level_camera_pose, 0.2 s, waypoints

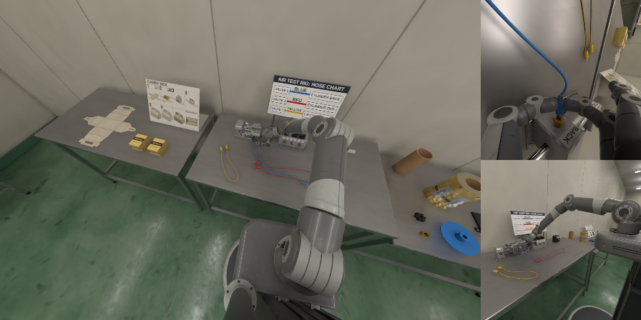R 86 841 737, -74 64 21, -63 -77 13, 6, tips 0 -17 157, 30 95 177, 0 13 159, -30 97 176. Base. Camera 889, 0 83 56, 100 0 0
R521710434426564521437423513006t500500500i500500500m500500500r500500500 B500500500

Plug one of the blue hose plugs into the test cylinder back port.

R522710437426564521437423513000t500518489m500472481
